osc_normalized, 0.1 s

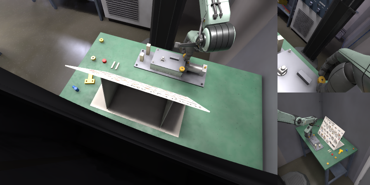R 509 207 899, -3 0 -100, -99 -15 3, 18, tips 19 37 149, 31 74 150, 8 74 150, -13 49 79. Base. Camera 978 136 1405, -37 -14 -92, -33 94 -1

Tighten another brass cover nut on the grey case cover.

[0.000, 0.000, 0.000, 0.000, 0.000, 0.000, 0.97, 0.000, -0.008, 0.000, 0.000, 0.000, 0.000, 0.000, 0.000, 0.000, 0.000, 0.000, 0.000, 0.000, 0.000, 0.000]
